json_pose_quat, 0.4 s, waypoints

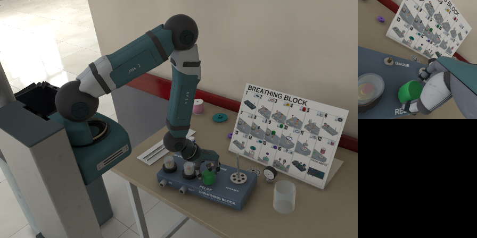R 398 -153 94, 0 0 -100, 89 -45 0, 32, tips 16 13 125, 14 76 126, 6 44 69. Base. Camera -354 -816 996, 58 61 -54, 66 -74 -12
{"arm": {"position": [0.398, -0.153, 0.094], "rotation": [0.002, 0.851, 0.525, 0.000], "gripper": 0.032, "thumb": [0.016, 0.013, 0.125], "index": [0.014, 0.076, 0.126], "middle": [0.006, 0.044, 0.069]}, "base": [0.000, 0.000, 0.000]}

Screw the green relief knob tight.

{"arm": {"position": [0.397, -0.154, 0.094], "rotation": [0.001, 0.852, 0.524, 0.000], "gripper": 0.020, "thumb": [-0.006, 0.022, 0.125], "index": [0.036, 0.068, 0.126]}}
